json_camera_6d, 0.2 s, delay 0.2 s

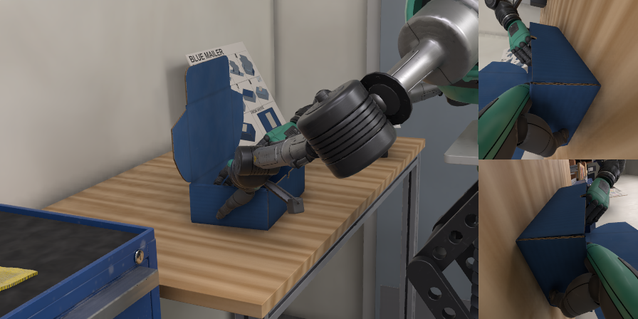R 52 40 1579, -62 72 32, -30 16 -94, 8, tips 13 34 123, 21 56 123, 4 57 124, -13 57 121, -28 58 109. L -30 99 1361, -57 64 52, -37 36 -86, 8, tips 16 -35 123, 21 -57 123, 4 -59 124, -12 -58 121, -28 -62 109. Base. Camera 484, -3 -96 -26
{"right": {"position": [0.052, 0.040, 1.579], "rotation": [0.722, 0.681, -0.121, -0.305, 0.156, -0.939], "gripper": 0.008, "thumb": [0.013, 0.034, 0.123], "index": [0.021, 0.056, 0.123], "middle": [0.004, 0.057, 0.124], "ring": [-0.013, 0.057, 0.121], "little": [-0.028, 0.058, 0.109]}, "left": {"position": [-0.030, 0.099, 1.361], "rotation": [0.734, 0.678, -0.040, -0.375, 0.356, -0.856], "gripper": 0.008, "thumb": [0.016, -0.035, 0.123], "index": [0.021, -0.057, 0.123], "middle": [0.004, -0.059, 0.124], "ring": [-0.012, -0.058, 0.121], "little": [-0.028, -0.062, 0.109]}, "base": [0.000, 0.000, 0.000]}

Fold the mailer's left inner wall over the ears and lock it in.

{"right": {"position": [0.052, 0.053, 1.580], "rotation": [0.710, 0.697, -0.097, -0.280, 0.153, -0.948], "gripper": 0.000, "thumb": [0.016, 0.046, 0.120], "index": [0.021, 0.055, 0.123], "middle": [0.004, 0.057, 0.124], "ring": [-0.012, 0.057, 0.121], "little": [-0.027, 0.059, 0.109]}, "left": {"position": [-0.028, 0.116, 1.370], "rotation": [0.733, 0.679, -0.041, -0.379, 0.357, -0.854], "gripper": 0.000, "thumb": [0.016, -0.047, 0.120], "index": [0.021, -0.057, 0.123], "middle": [0.004, -0.061, 0.124], "ring": [-0.012, -0.057, 0.121], "little": [-0.028, -0.062, 0.109]}, "base": [0.000, 0.000, 0.000]}
